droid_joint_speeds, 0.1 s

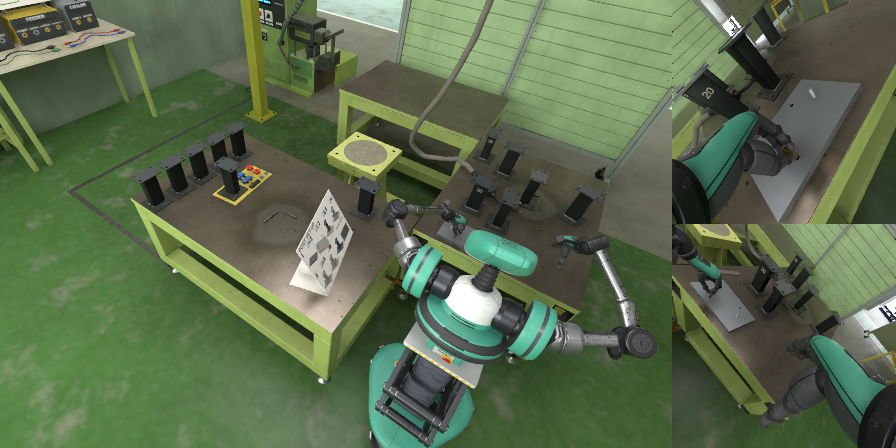R joints 113 67 -63 118 89 -87 31, 502 -210 332, 0 0 -100, 94 34 0, 96, tips 15 -12 123, 21 106 124, 4 106 125, -13 107 122, -28 104 102. L joints 113 51 -114 87 92 -29 8, 663 199 58, 6 -9 -99, -87 49 -9, 0, tips 15 -41 124, 24 -54 126, 6 -54 125, -10 -42 57, -22 -42 51. Torso joints 126. Base. Camera -787 67 1414, 59 36 -72, 57 -82 6

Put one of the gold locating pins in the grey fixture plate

[0.00, 0.00, 0.00, 0.00, 0.00, 0.00, 0.00, 0.00, 0.000, 0.000, 0.000, 0.000, 0.000, 0.000, 0.000, 0.000, 0.000, 0.000, 0.000, 0.000, 0.000, 0.000, 0.000, -0.05, -0.01, -0.01, -0.01, -0.03, 0.05, 0.01, 1.00, 0.000, 0.000, 0.000, 0.000, 0.000, 0.000, 0.000, 0.000, 0.000, 0.000, 0.000, 0.000, 0.000, 0.000, 0.000, 0.000, 0.000, 0.000, 0.00]
